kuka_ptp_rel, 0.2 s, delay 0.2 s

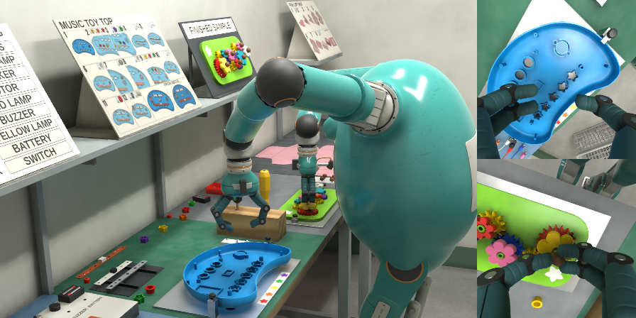R joints 83 44 -92 130 71 -75 -9, 272 -81 56, 0 0 -100, -41 91 0, 5, tips 0 -13 129, 12 9 130, -12 10 130. L joints 109 102 -125 136 -95 60 -90, 277 361 123, 0 0 -100, -78 -63 0, 44, tips 0 31 129, 12 -30 130, -12 -30 131. Torso joints 485. Base. Camera -385 1658 677, 44 -86 -25, -89 -45 -3

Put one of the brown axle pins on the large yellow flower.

R: PTP_REL {A1 0.07, A2 0.08, A3 0.07, A4 0.13, A5 0.10, A6 -0.06, A7 0.03}
R: GRIP(10.5)
R: SET_thumb({thumb_x 0.0, thumb_y -3.1, thumb_z 0.5})
R: SET_index({index_x 0.0, index_y 3.1, index_z 0.0})
R: SET_middle({middle_x 0.0, middle_y 2.9, middle_z 0.3})
L: GRIP(43.6)
